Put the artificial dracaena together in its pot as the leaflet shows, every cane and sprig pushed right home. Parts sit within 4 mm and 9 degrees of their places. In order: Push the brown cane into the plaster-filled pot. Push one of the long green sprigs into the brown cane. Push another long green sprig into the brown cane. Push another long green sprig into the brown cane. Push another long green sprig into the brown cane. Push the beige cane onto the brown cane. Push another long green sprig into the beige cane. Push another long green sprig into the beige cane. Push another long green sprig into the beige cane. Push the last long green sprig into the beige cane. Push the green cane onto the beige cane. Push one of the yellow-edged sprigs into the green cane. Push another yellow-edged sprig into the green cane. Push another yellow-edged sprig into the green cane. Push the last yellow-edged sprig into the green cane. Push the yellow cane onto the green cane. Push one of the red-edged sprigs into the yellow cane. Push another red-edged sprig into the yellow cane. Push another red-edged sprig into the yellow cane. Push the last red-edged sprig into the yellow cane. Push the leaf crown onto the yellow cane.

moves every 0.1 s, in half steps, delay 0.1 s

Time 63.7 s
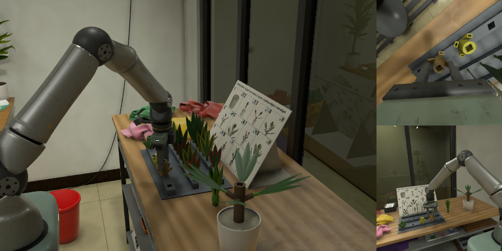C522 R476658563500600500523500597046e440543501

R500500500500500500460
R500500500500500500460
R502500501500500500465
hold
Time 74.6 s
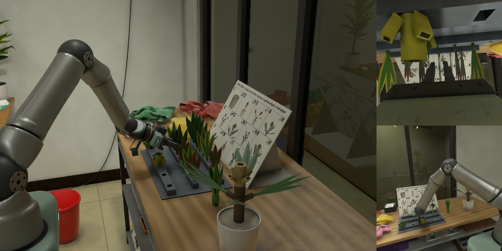C522 R492656594583550524472500596020e421555528

hold
hold
R500500500500498500480
hold
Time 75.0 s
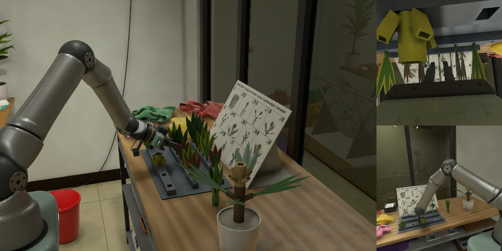C522 R493656594583550524472500596020e421556528

R500500500
hold
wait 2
R500490500
R500476500
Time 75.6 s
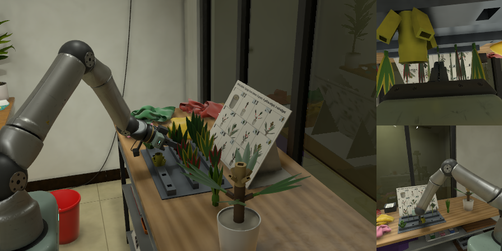C522 R493656594583550525471500596002e421556528

R500458500501502498500
R502444501
R505426498504502497500
R513410491504506497500
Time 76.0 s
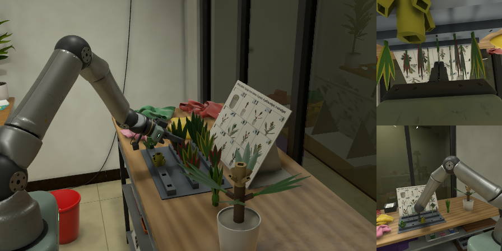C522 R493648594583549524472500596002e420551525

R522402482499510497500
R532404471494514499500
R543412454487518503500
R550424440482522505500
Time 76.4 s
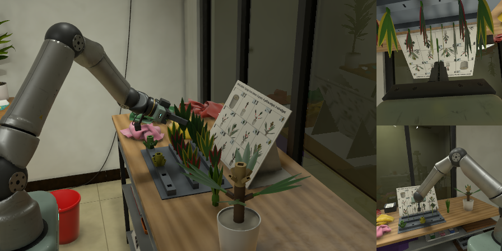C522 R498627591586548518479501598002e418541516

R553434428479524505500
R553444419479526507500
R553452410479528507500
R553460406477528506500
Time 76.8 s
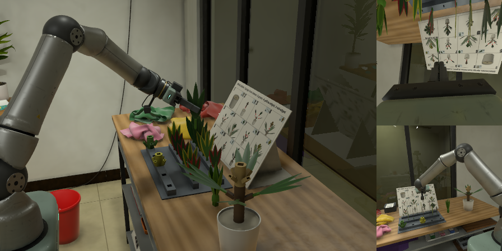C522 R509612575585553496496515599002e420537509

R552466403476528508500
R552470401478528509500
R552474401479528507500
R550476400479528507500
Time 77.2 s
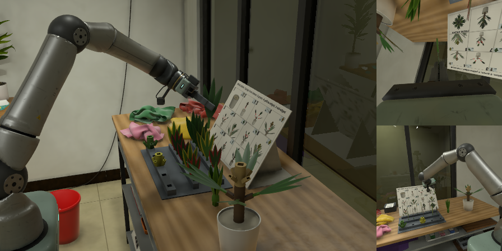C522 R521604554577555469515532594002e425536505

R548478399479528507500
R546480398479528505500
R546484398481530506500
R546486398481530506500
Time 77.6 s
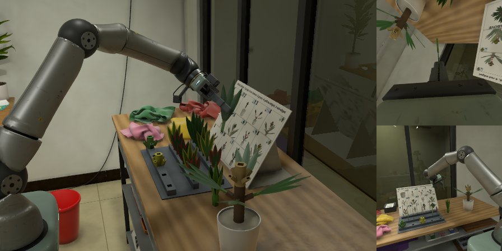C522 R532599531565552445532547582002e432539504

R546488398481530506500
R544490397481528506500
R544494397483530507500e555538487
R542496398484530505500e561544485
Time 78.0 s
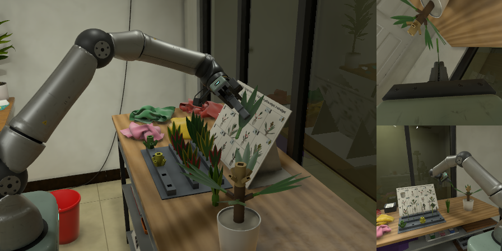C522 R542596508548546425546560566002e442546503

R541502400484530505500
R534506405487530505500
R523514418489528504500
R511520434492524503500
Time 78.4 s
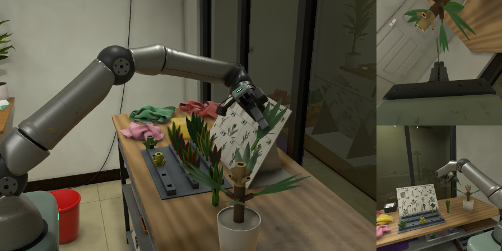C522 R551596486526539411556569546002e455557500

R497522456496516500500
R490522475500510500500
R487514489500504500500
R492510494
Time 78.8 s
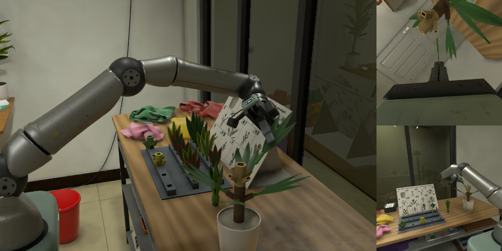C522 R551601476513536408561571536001e461562498

hold
R498502499
hold
hold
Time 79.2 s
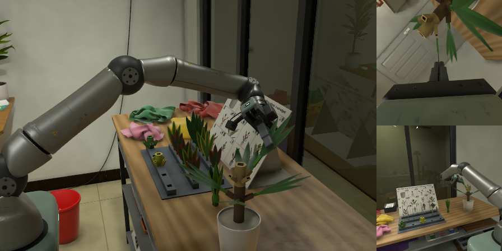C522 R550602475513535407561571536001e460561497

hold
R498504499
R495506497
R493508496
R493508496502502501500
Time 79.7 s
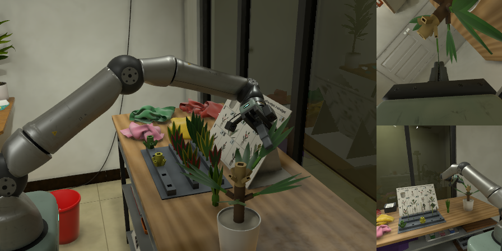C522 R549603474513535407561571536001e459560497

R493506496
R493506496500500500500
R493506496
R495506497
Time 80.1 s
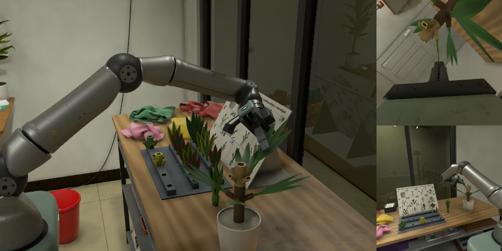C522 R548605474512536408561571536001e459559497

R495508497
R493508496
R494508495
R496506496
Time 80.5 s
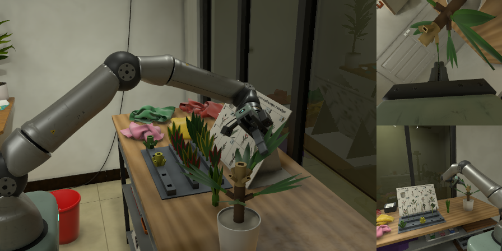C522 R546606473513536407561571536001e458558497

R496504498
hold
hold
hold
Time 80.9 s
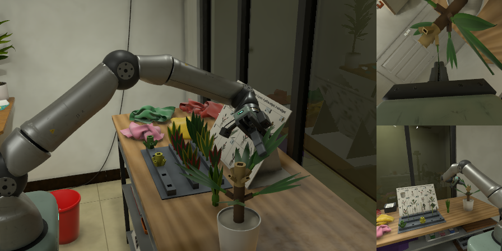C522 R545607472513535407561571536002e457557497

R500502500502500501524
R502502501
hold
hold
hold
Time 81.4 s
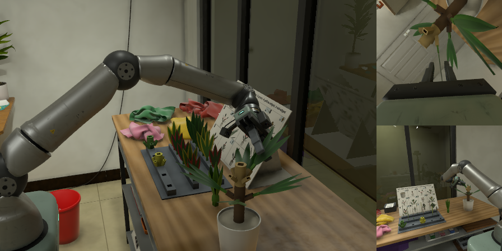C522 R546607473513536408560571536026e458558497

hold
hold
R499494511
R497490523
R495484542
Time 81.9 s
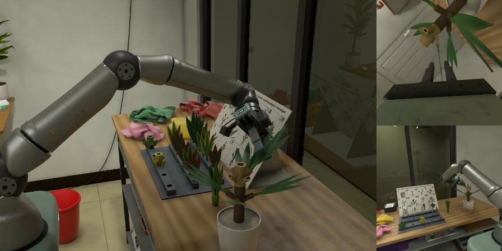C522 R545606474513536408561571536026e458558497

R492478561
R489476577501498498500
R485478584503494499500
R479492592507488499500
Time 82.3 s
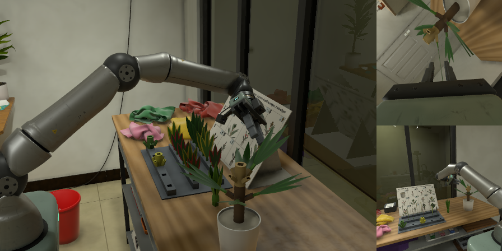C522 R543601488514537408560570537026e456560502

R473510600513482497500
R468522605517476497500e464476518
R465530603521474499494
R465536601521472499500
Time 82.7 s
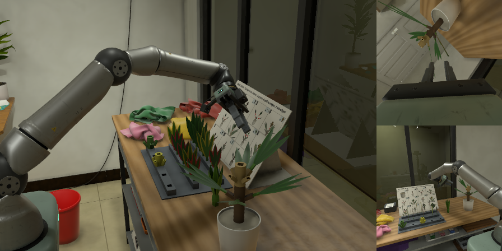C522 R537604511528546416554565553026e450558508

R465538603523470498500
R465538603523470498500
R465536603523470498500
R463536607524470501500
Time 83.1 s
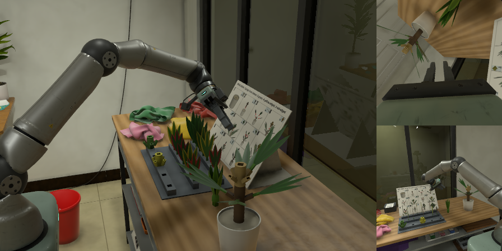C522 R529612533546558433541553574020e442552511

R461532606524470501500
R464530605523470498500
R463530607523470498500
R462528608523470498500
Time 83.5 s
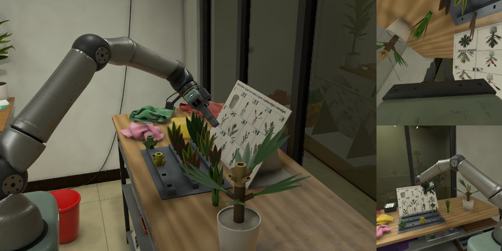C522 R521619557559568456522538590020e435550514

R462526608522470500500e487500509
R459526609522470500500e490502511
R460524607522470500500e488506514
R457522608521470499500e487510518
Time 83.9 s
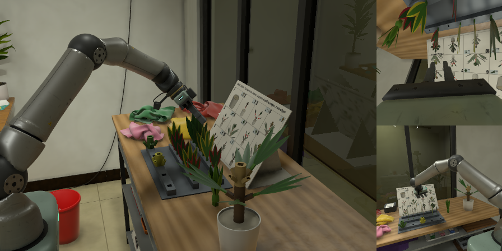C522 R512625581567573483501522597020e432550517

R458520607521472497500
R459522605521474499500
R461522601519476498500
R471520586516480499500
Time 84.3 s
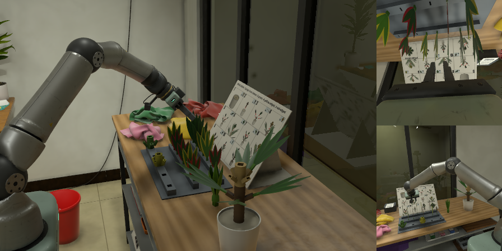C522 R502630605568573508481507598020e429553522

R480520568512486499500
R493518546507492499500
R500514527504496497500
R504506511
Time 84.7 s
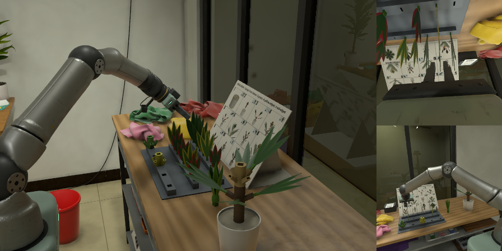C522 R498634618567571519472500596020e428559528

R501502503
hold
hold
R506504501
R512512504
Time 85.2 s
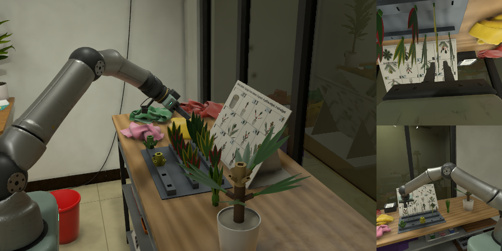C522 R498635619568571520472500596020e428561529

R521522506
R530530508
R534534508
R531532509
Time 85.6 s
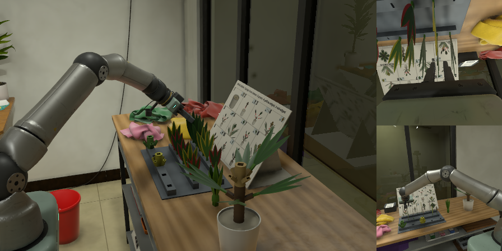C522 R503639620568571520472500596020e430566531

R521524506
R513514504
R505504503
R502504501
